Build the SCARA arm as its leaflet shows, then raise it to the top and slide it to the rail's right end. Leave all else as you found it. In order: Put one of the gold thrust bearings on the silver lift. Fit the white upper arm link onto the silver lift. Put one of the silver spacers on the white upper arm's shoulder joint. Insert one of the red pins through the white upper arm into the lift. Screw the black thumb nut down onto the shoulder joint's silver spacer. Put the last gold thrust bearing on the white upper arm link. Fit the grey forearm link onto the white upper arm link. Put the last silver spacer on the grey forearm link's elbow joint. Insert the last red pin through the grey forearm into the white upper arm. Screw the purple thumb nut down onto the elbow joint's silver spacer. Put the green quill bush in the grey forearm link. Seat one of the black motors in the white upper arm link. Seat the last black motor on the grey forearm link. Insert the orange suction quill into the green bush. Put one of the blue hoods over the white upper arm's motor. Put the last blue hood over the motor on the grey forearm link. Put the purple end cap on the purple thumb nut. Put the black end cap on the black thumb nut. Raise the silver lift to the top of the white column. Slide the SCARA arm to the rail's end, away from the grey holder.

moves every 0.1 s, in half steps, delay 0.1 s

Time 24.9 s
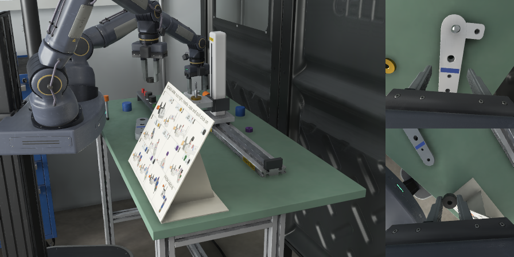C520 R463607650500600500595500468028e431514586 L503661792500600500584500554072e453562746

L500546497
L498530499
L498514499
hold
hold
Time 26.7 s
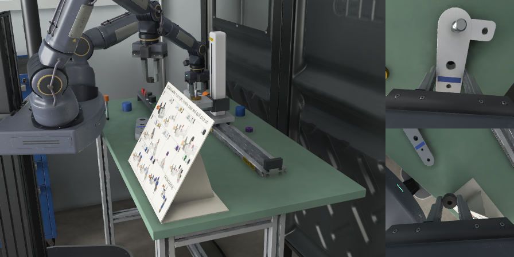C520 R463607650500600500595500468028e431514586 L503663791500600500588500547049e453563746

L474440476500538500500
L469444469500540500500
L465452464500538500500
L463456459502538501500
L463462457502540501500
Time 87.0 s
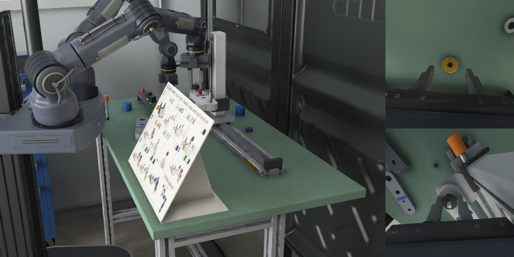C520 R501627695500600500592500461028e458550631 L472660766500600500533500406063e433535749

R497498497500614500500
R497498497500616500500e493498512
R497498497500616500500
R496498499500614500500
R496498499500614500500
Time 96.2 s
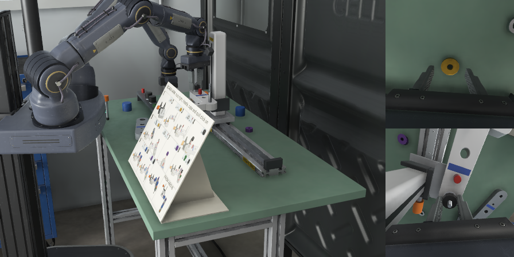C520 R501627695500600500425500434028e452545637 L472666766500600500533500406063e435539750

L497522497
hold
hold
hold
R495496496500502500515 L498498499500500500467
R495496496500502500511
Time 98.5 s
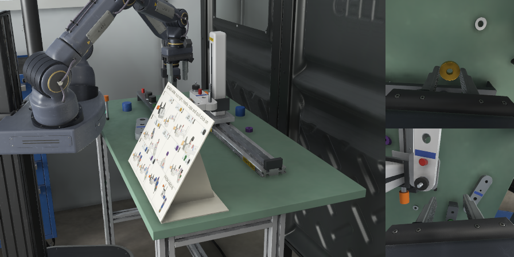C520 R479622692500600500414500450068e441529632 L477648751500600500529500404040e430525739

R412570484500536500500 L528432419500506500500
R415572484502536501500 L529434418500506500500
R417578481502536501500 L529436415500506500500
R424580482500534500500 L530438413500506500500
R432582482500532500500 L531440412500506500500
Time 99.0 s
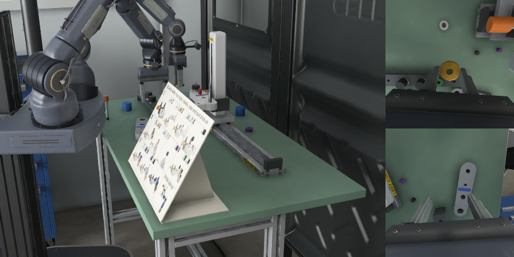C520 R457642688500600500402500480072e433527640 L485631730500600501524501403040e427518729

R447568485500524500500 L531444412500506500500
R468552489 L532446407500506500500
R487528494501504498500 L532450407500506500500
R494512498 L534454406500506500500
L534456406500506500500
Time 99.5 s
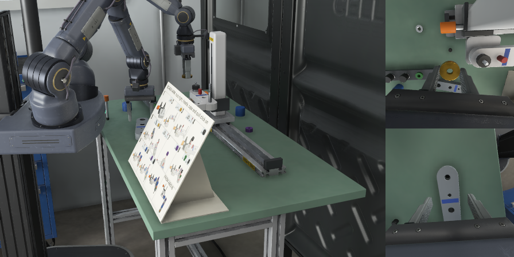C520 R448656686500600500400500495072e430531647 L494617707500600501518501402040e430516720

L532460405500506500500
L535462402500506500500
L536468400500506500500
L536474400500506500500
L536480397500506500500
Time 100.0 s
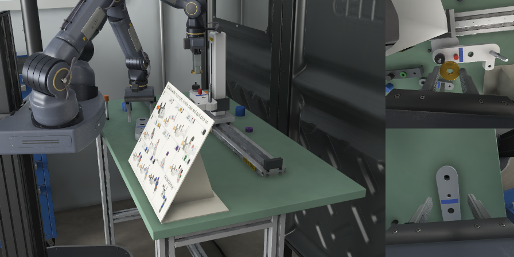C520 R448656686500600500400500495072e430531647 L505607680500600501513501401040e438519708

L536492400500506500500
L535506404500506500500
L526516428501504498500
L515522453
R497500497 L505518481500502500500
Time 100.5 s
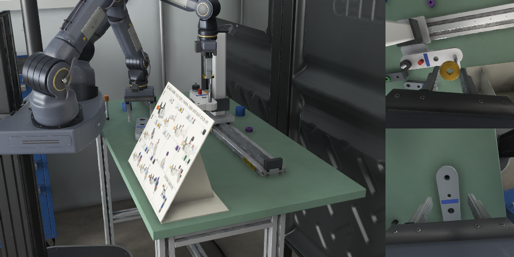C520 R448656686500600500400500495072e430531647 L512608660500600502508502400040e448527695

L499508494
hold
hold
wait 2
R499498502
hold
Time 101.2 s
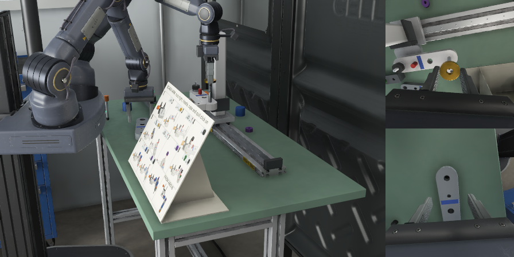C520 R448656686500600500400500495072e430531647 L513610658499600502508502400040e449527694

R499500502
hold
hold
hold
L497502500
L499508502501500498500
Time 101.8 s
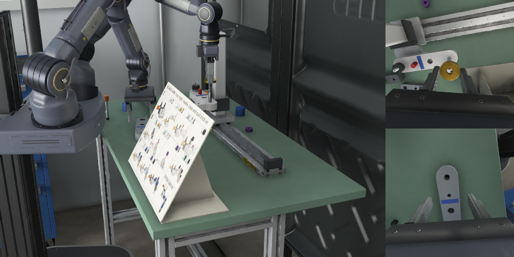C520 R448656686500600500400500495072e430531647 L513610658499600502508502400040e449527695

L499514502
L498516499
L497522500
L497526500
L497530500
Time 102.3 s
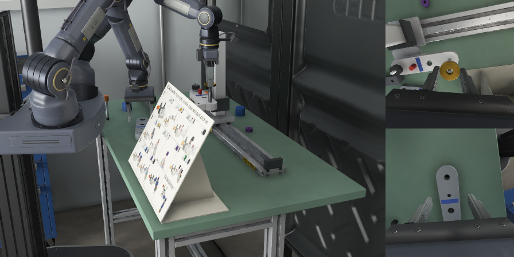C520 R448656686500600500400500495072e430531647 L513615659500600502508502400040e450529694

L498534499
L498538499
L498536499
L497532500
L497526500
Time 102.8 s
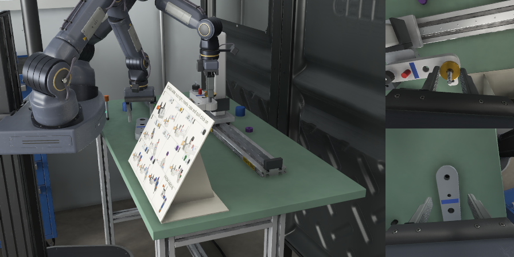C520 R448656686500600500400500495072e430531647 L513625659500600502508502400040e453532693

L497520500
L498514499
L498508499
hold
hold
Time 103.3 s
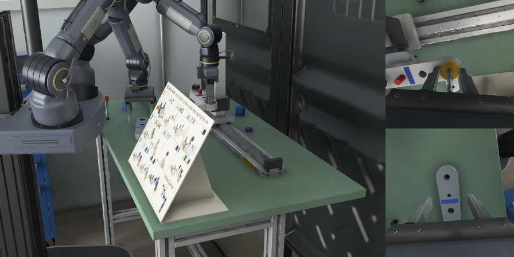C520 R448656686500600500400500495072e430531647 L513629659500600502508502400040e454533693

R500510497500498500500
R501524498500496500500
R501542498e524532512
R500552500502498501500e524540518
R500546500e519536518
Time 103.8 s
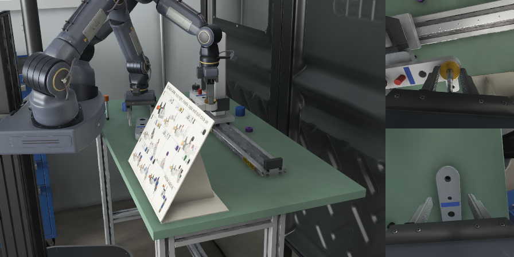C520 R448663686500600500400500493072e434537650 L513629659500600502508502400040e454533693

R498532499500498500500e510526516
R498516499
hold
hold
R498498499500500500466 L497500497500500500514
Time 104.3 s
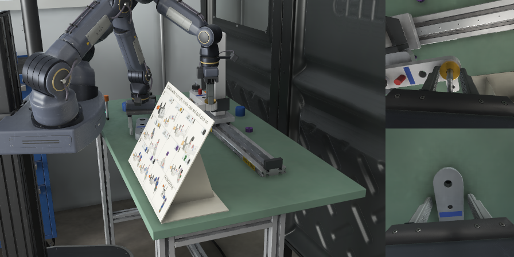C520 R448669686500600500400500492072e435541652 L513629659500600502508502400040e454533693

L497500497500500500512
hold
hold
hold
hold
L497496500
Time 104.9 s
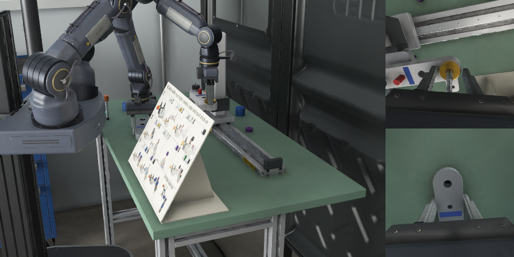C520 R448669686499600500400499492049e435541652 L513629659500600502508502400052e454533693

L498484499
L498466499
L500438497
L498416499e480478515
L493408502
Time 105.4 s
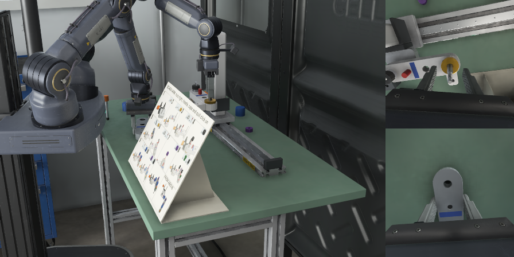C520 R448669686499600500400499492049e435541652 L513618659500600502508502400052e450529695

R497496500 L489414514500500500503
R498486499500498500500 L475430534
R500470500501494498500 L462454562
R507452495501482498500 L454482584500500500495
R512440492500470500500 L454500594
